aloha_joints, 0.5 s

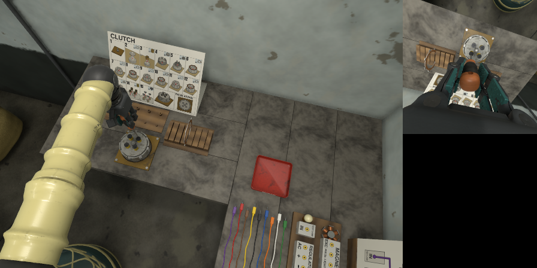R joints 147 17 27 86 -31 -69 17, 809 -175 276, 5 -1 -100, -15 99 -2, 31. Torso joints 481. Base. Camera 543 -581 1071, 37 17 -91, 41 -91 0
[2.564, 0.297, 0.467, 1.502, -0.543, -1.206, 0.302, 0.27, 0.481, 0.000, 0.000, 0.000]

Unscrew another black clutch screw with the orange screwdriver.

[2.628, 0.072, 0.202, 1.482, -0.235, -1.171, 1.233, 0.00, 0.479, 0.000, 0.000, 0.000]
